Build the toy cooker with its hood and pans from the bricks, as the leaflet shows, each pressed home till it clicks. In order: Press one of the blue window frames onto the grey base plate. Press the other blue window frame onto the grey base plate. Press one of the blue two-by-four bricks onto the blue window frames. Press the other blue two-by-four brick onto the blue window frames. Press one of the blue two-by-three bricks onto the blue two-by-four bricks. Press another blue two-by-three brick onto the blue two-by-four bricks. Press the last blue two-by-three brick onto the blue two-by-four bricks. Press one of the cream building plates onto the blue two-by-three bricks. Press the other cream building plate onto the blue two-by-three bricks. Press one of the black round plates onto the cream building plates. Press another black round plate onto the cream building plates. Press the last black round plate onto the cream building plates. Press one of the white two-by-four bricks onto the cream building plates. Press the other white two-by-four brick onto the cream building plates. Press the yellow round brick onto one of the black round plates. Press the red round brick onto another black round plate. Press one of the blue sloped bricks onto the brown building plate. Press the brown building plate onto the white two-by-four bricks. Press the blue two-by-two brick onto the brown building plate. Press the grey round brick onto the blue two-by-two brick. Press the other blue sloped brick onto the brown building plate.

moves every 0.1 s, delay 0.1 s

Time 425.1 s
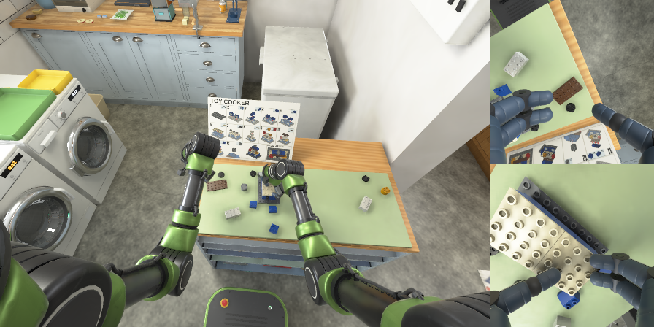C555 R528718365502600497569496428032t500478626i512528630m488527631e552653270 L455687366501600500418501557044t500531629i512470630m488470631e452654275

hold
hold
R501515497497500498500
R501516497496500497500
R501516497495500497500
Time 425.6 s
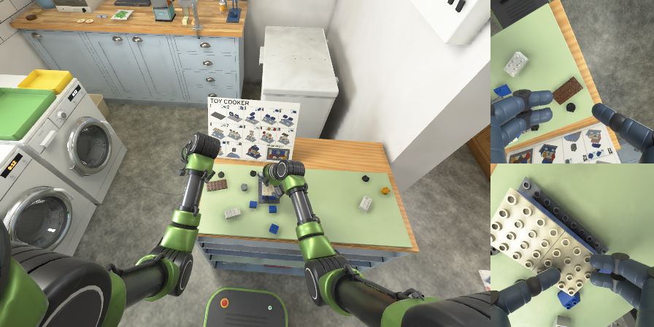C555 R528718365503600497569496428032t500478626i512528630m488528631e552653270 L455687366501600500418501557044t500531629i512470630m488470631e452654275

R501516497495500497500
hold
R502516497497500498500
hold
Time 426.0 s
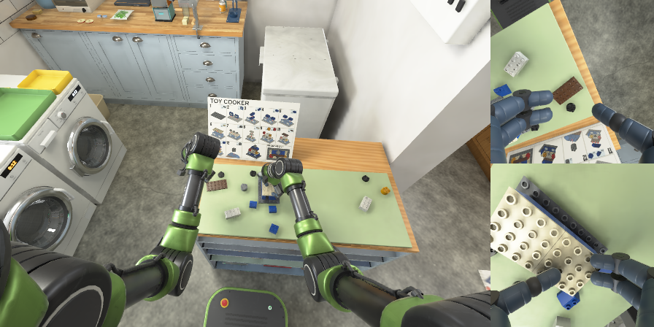C555 R527718365505600495569493428032t500479626i512528631m488528631e551652271 L455687366501600500418501557044t500531629i512470630m488470631e452654275

hold
R502512496500500501500
R502507496502500503500
R502503496503500504500
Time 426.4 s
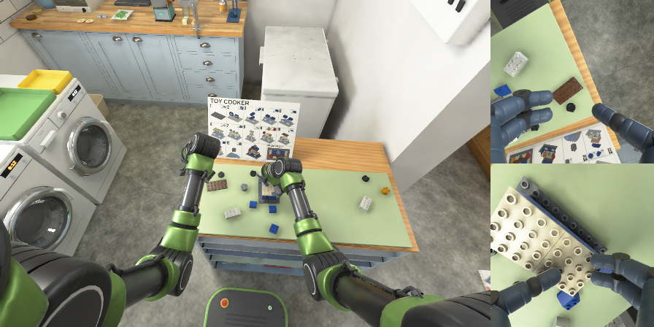C555 R527718365505600495569493428032t500479626i512528631m488528631e551652271 L455687366501600500418501557044t500531629i512470630m488470631e452654275

R502500496503500504500t500501501i500495499m500495499
R501498496503500503500t500501500i500499500m500499500
R501497496t500500498i500502500m500502500
R500496497t500499498i500504500m500504500
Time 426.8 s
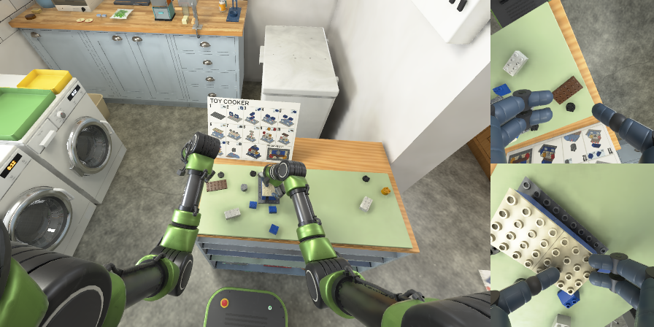C556 R527717363500600499569499428032t500477628i512527631m488526631e552654265 L455687365501600500418501557044t500531629i512470630m488470631e451654273

R500495498i500504500
R500494499t500496501i500501500m500501500
R500492499t500495503i500499500
R501488499t500495503
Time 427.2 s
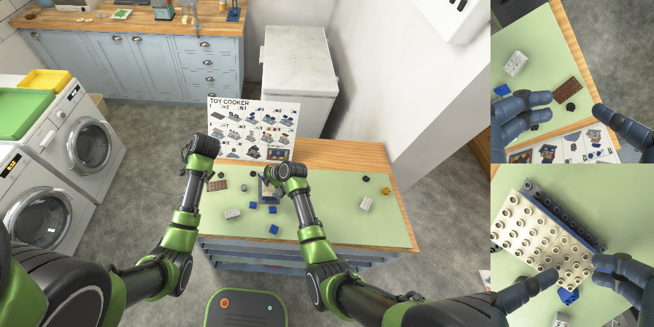C556 R528715363500600499569500428038t500475627i512530631m488530631e552654265 L455687365501600500418501557044t500531629i512470630m488470631e451654273

R502486499
R502488499t500498501
Rm500499499
hold
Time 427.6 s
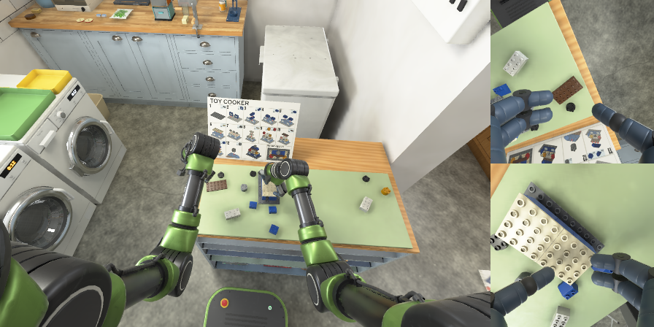C556 R528712363500600499569500428041t500471629i512529631m488529631e552654264 L455687365501600500418501557044t500531629i512470630m488470631e451654273

hold
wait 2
R500499500
Re500505502 L500499499e501505503
Re500509502 Le501509504
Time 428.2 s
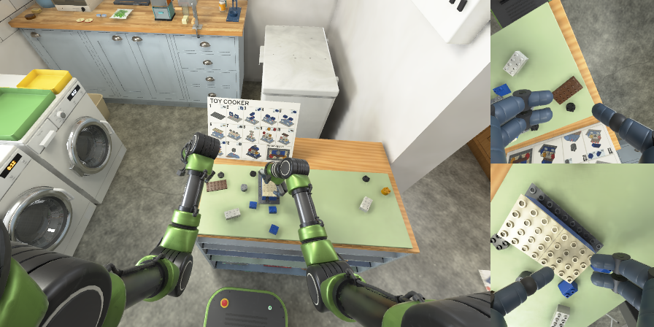C556 R528711363500600499569500428041t500471629i512529631m488528630e552654265 L455687365501600500418501557044t500531629i512470630m488470631e451654273

Re500514501 Le501513506
Re500516501 Le501514507
Re500518502 Le502517508
R500499499e500521502 Le502519509
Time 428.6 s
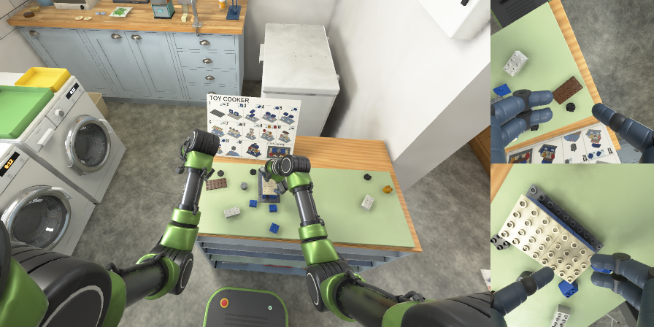C556 R528706363500600499569500428041t500471629i512529631m488528630e552654265 L455681365501600500418501557044t500531629i512470630m488470631e452654275

Re500523503 Le502521510
Re499524504 Le502522511
Re499525505 Le503522512
Re499525505 Le503522513
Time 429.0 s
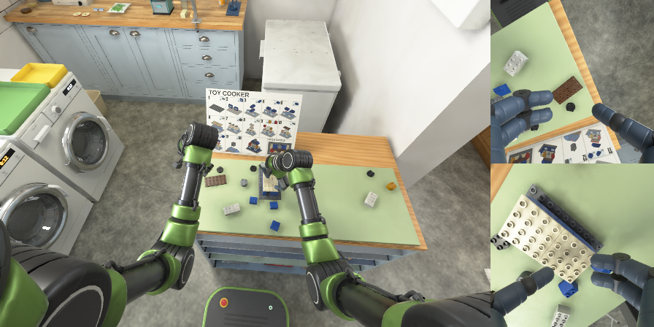C556 R528697363500600500569500428041t500471629i512529631m488528630e552654266 L455673365501600500418501557044t500531629i512470630m488470631e452653277

Re499525506 Le503522513
Re499525506 Le503522513
Re499525507 Le503522514
Re499525508 Le503521515
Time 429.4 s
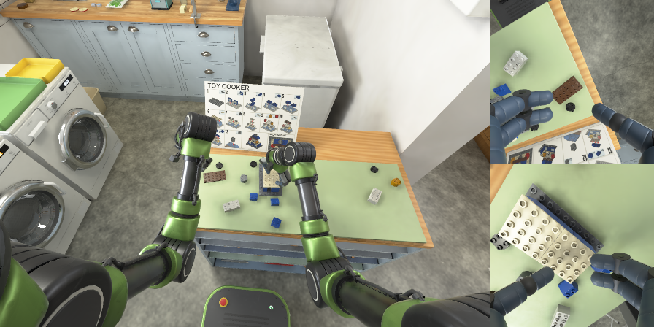C556 R528689363500600499569500428041t500471629i512529631m488528630e552652267 L455665365501600500418501557044t500531629i512470630m488470631e453651280

Re499523508 Le503520514
Re499521508 Le503518513
R500500499e499518507 Le503515512
Re499514506 Le502512510
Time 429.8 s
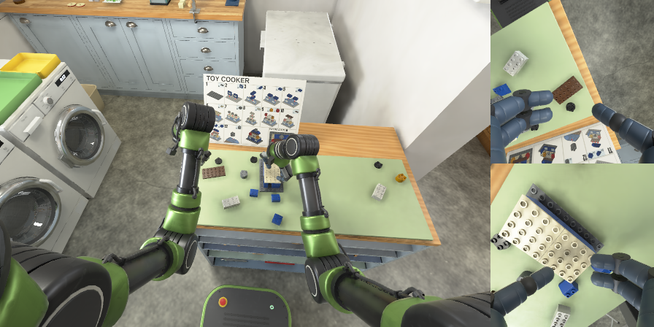C556 R528681363500600499569500428041t500471629i512529631m488528630e552652269 L455657365501600500418501557044t500531629i512470630m488470631e454649284

Re499511505 L500500499e502509508
R500500499
hold
hold
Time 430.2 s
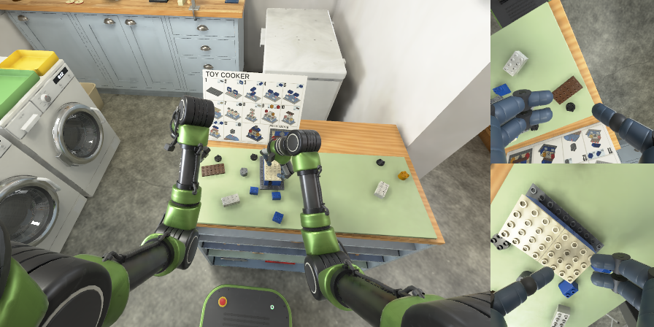C556 R528677363500600499569500428041t500471629i512529631m488528630e551652270 L455653365501600500418501557044t500531629i512470630m488470631e454649287

hold
R498499501500497500500t500508500i500491499m500492500
R496498504500492500500t500502499i500498499m500499500
R493498509500486500500t500507497i500495498m500495499
R491498512500482500500t500505500i500495500m500495500
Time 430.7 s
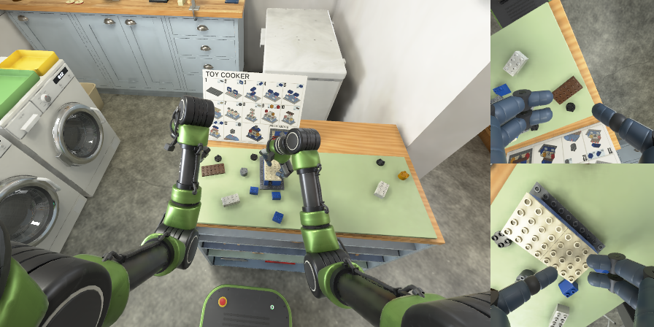C556 R527677364500600499573500431033t500475629i512525630m488525630e551652272 L455653365501600500418501557044t500531629i512470630m488470631e454649287

R490497515501480500500t500503501i500496500m500495500
R489497515501479500500t500503502i500496501m500496501
R488496516501478501500t500500501i500499500m500499500
R487497515500478501500t500507497i500495498m500495498
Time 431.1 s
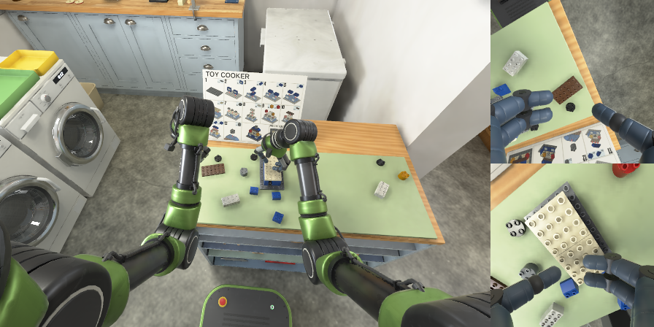C556 R524676369500600500587500450023t500479629i512520630m488520631e550649278 L455653365501600500418501557044t500531629i512470630m488470631e454649287

R487498516500478501500t500502500i500497500m500497500
R487499517500478500500t500504498i500498499m500497499
R487499517500478500500t500499501i500500501m500500501
R487499517500478500500t500499501i500500501
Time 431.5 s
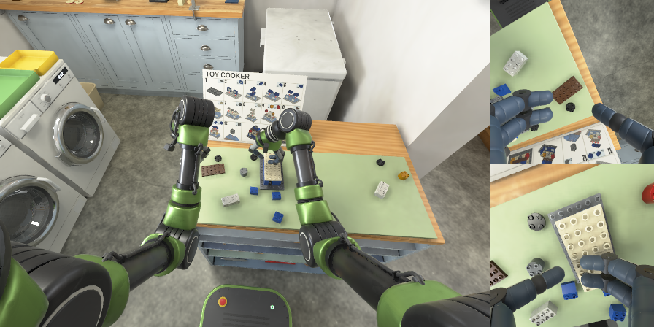C556 R519676376500600499597500477016t500483628i512517629m488517630e548643289 L455653365501600500418501557044t500531629i512470630m488470631e454649287

R486499516500478500500
R486498516501478500500
R487499515501478500500
R487499515500478501500
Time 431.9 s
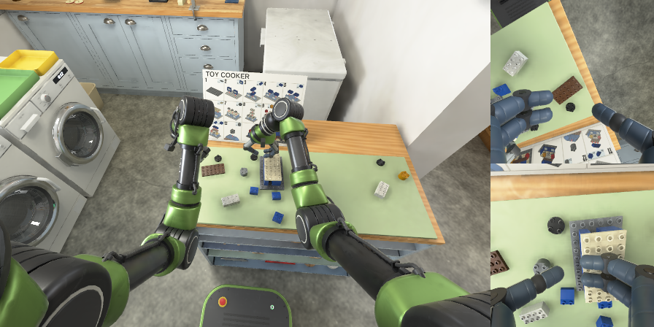C556 R514676381501600500600499503018t500482629i512517631m488517630e546636298 L455653365501600500418501557044t500531629i512470630m488470631e454649287

R488500514500478501500
R488502515500478500500
R488504515500478500500
R488506515500479500500
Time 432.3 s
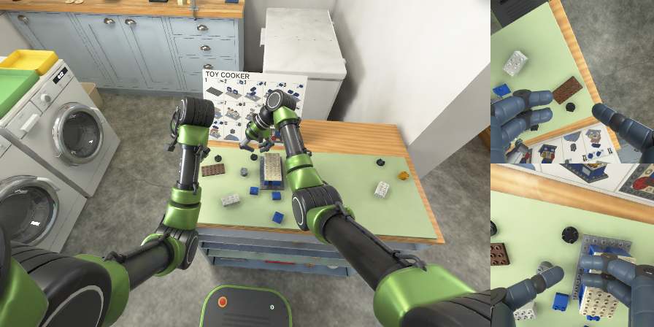C556 R510677387500600500596500528018t500482629i512517631m488517630e543627307 L455653365501600500418501557044t500531629i512470630m488470631e454649287

R492512510501485500500
R496516505
R500514501
L501499498
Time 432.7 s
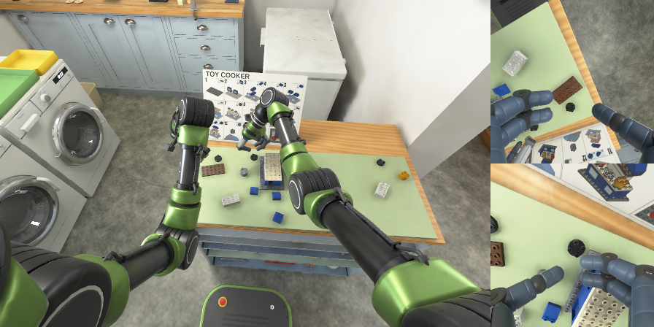C556 R508681390501600500591500540018t500482629i512517631m488517630e541621312 L455653364501600500418501557044t500531629i512470630m488470631e455649287

hold
R501500498500500500500
hold
hold
R501504499
